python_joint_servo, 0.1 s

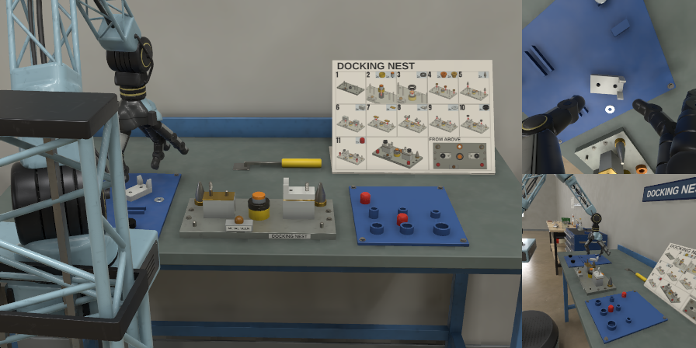R joints -23 27 -21 117 15 39 21, 626 57 74, -1 0 -100, 87 -48 0, 79, tips 0 -52 176, 30 122 159, 0 50 178, -30 125 157. Torso joints 479. Base. Camera -911 -462 750, 91 13 -40, 14 -99 -1
arm.servo_j([-0.407, 0.478, -0.372, 2.038, 0.265, 0.677, 0.370])
arm.gripper.move(0.079)
arm.move_thumb(0.000, -0.052, 0.176)
arm.move_index(0.030, 0.122, 0.159)
arm.move_middle(0.000, 0.050, 0.178)
arm.move_ring(-0.030, 0.125, 0.157)
torso.move(0.479)
base.move(0.000, 0.000, 0.000)

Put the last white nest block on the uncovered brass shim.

arm.servo_j([-0.425, 0.490, -0.366, 2.034, 0.279, 0.663, 0.403])
arm.gripper.move(0.080)
arm.move_index(0.030, 0.125, 0.156)
arm.move_middle(0.000, 0.051, 0.178)
